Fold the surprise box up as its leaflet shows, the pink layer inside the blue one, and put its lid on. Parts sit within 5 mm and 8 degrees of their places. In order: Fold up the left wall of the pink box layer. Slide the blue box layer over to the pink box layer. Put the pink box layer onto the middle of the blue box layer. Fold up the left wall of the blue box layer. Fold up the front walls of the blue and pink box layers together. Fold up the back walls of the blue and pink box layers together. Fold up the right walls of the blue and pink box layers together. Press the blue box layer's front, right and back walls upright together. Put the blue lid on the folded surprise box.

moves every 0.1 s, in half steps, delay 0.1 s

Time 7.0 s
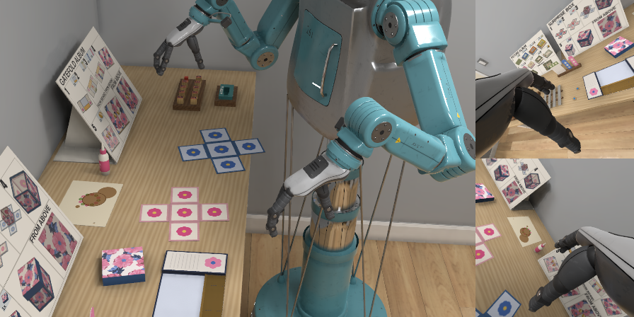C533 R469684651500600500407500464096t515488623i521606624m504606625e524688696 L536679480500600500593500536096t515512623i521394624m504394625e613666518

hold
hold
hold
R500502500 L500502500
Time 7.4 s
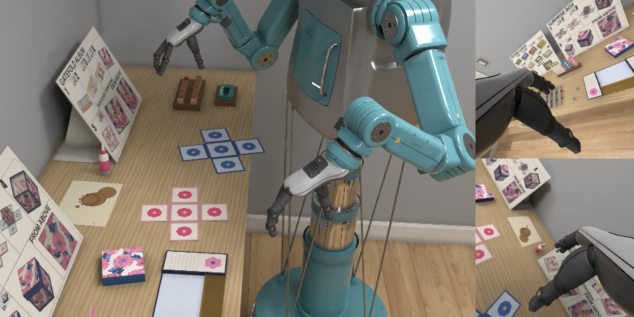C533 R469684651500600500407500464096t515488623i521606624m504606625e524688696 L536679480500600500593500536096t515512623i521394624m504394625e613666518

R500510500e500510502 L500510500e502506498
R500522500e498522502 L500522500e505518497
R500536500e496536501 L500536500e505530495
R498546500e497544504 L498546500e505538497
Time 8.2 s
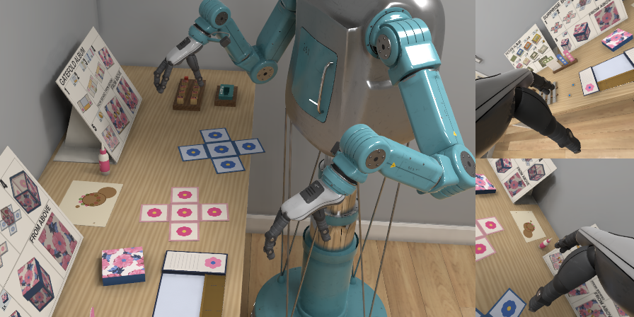C533 R469698651500600500407500464096t515488623i521606624m504606625e525700698 L536694480500600500593500536096t515512623i521394624m504394625e615676518

R500540500e494544499 L500542500e500542498
R500542500e494544499 L500542500e500542498
R500544500500500498500e494544499 L500544500e498542498
R500544500e494544501 L500544500e498542498
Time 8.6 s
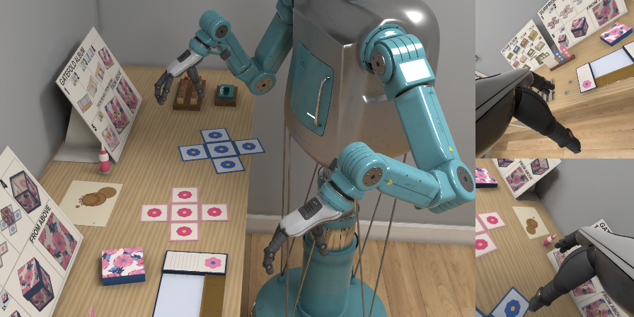C533 R469707651500600500407500464096t515488623i521606624m504606625e524710698 L536703480500600500593500536096t515512623i521394624m504394625e615685518

R500544500e496546501 L500544500e500542498
R500544500e498546502 L500544500e500542498
R500542500e496544501 L500542500e498542500
R500540500e496544501 L500542500e498542500
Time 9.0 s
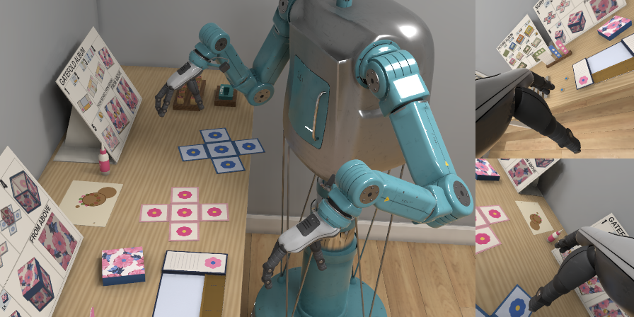C533 R469717651501600500407501464096t515488623i521606624m504606625e523719698 L536712480500600500593500536096t515512623i521394624m504394625e615694517

R500538500e494544501 L502540500e500540498
R500534500e490542498 L502534500e499538496
R500526500e484538497 L500524500e497532493
R500512500500500502500e488522498 Le499518496
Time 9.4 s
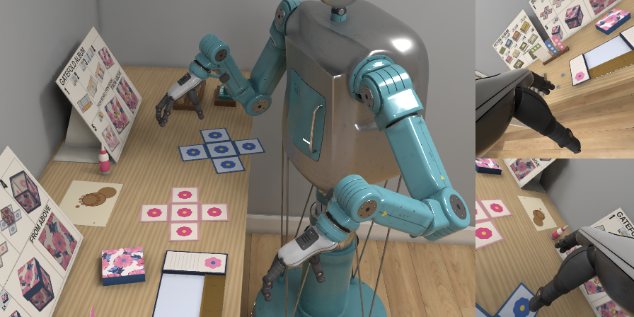C533 R469724651501600500407501464096t515488623i521606624m504606625e522728698 L536720480500600500593500536096t515512623i521394624m504394625e615703517

R500502500 L500502500
hold
hold
hold
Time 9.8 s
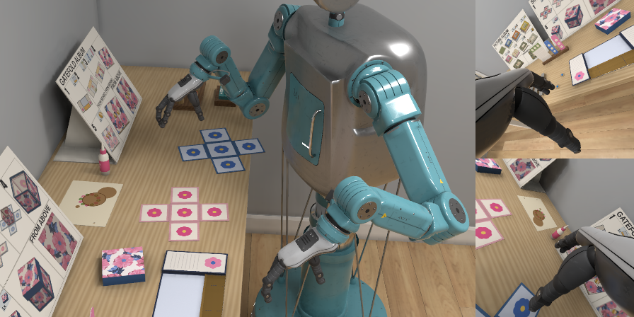C533 R469725651499600500407499464096t515488623i521606624m504606625e520731698 L536720480500600500593500536096t515512623i521394624m504394625e615705517

hold
Rt502500500i500501500
Rt524515503i501509496m500505499
Rt552545494i502520490m500517497
Rt557574475i505535476m500530490
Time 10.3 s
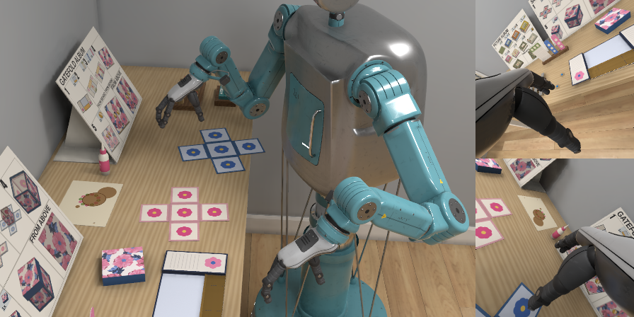C533 R469725651500600500407500464096t521491624i521607624m504607625e520731698 L536720480500600500593500536096t515512623i521394624m504394625e615705517

Rt529589456i505532475m500537481
Rt494574458i503518483m500524486
Rt480544474m500513490
Rt484517491i500501499m500507493
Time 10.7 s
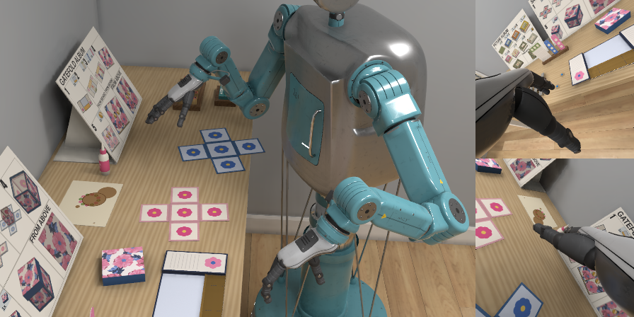C533 R469725651500600500407500464045t576584585i526641600m504646609e520731698 L536720480500600500593500536096t515512623i521394624m504394625e615705517

Rt494500502i496487512m500492506
Rt494486509i491455526m500449520
Rt486472512i491425525m501406501
Rt475460506i496426512m502412465
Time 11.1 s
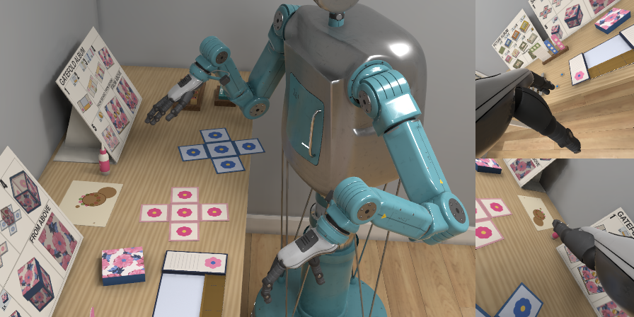C533 R469725651500600500407500464018t559596581i522626614m504634617e520731698 L536720480500600500593500536096t515512623i521394624m504394625e615705517

Rt469458495i499454500m502447450
Rt477471493
Rt488485495
Rt495495499i500497499
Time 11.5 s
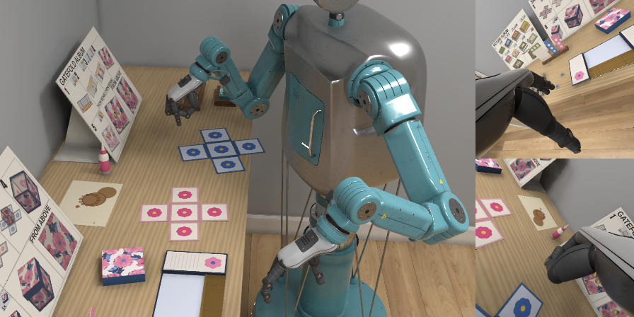C533 R469725651500600500407500464000t528550584i516555626m506544578e520731698 L536720480500600500593500536096t515512623i521394624m504394625e615705517

Rt498498499i501497499m500500499
Ri501496499 Li499500500m500510500
Rt498498499 Li497500500m500534493
Li495500500m501555471
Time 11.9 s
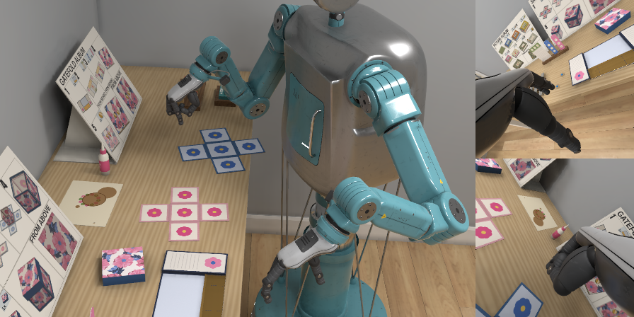C533 R469725651500600500407500464000t523545581i517549625m506543575e520731698 L536720480500600500593500536096t515512623i521394624m504396625e615705517

Rt499499499 Li495500500m502549457
Lm502527462
Lm501508479
Lm500503492
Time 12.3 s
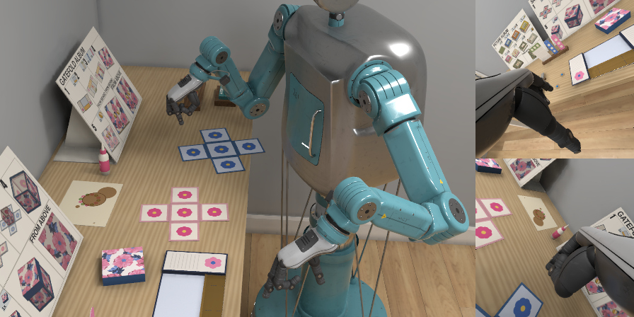C533 R469725651500600500407500464000t521544580i517548625m506544575e520731698 L536720480500600500593500536072t515512623i516395624m506455585e615705517

Lm500500495
Lm500500496
hold
hold
